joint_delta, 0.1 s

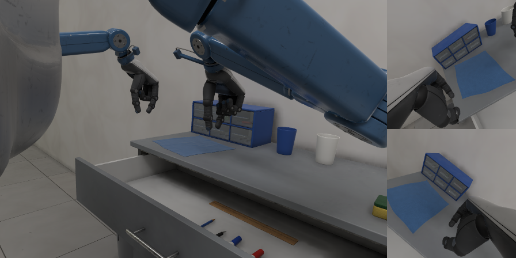R joints 23 62 -20 127 38 -100 76, 618 -437 289, -2 8 -100, 78 -62 -7, 18, tips 21 38 177, 22 92 177, 9 62 106, -14 57 94, -30 55 85. L joints 74 8 -71 73 60 -69 20, 823 -170 300, -8 3 -100, -73 68 8, 16, tips 21 -40 176, 22 -92 178, 9 -62 106, -14 -57 94, -30 -56 84. Torso joints 399. Camera -266 -347 449, 98 -2 -20, -1 -100 5

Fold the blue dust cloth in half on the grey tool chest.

R551426444480444431543499t500501500i500501500m500500500r500500500l501500500 L491486494463527528436502t500501500i500499500m500500500r500500500l500500500 T501
